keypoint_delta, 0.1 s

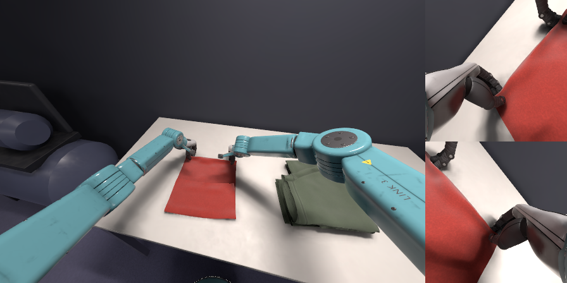R 100 573 477, 0 100 -6, -1 6 100, 2, tips 16 41 122, 20 58 124, 4 59 124. L -115 572 515, -2 100 -6, -35 -7 -94, 13, tips 15 -32 124, 21 -60 125, 4 -60 125. Base. Head 0 42. Camera 1387, 0 67 74, 100 0 0

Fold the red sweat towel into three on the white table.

R500502499500500500500500491t501511496i500491497m500495498 L499503499500500502495500489t500497500i500505500m500504500 B500500500
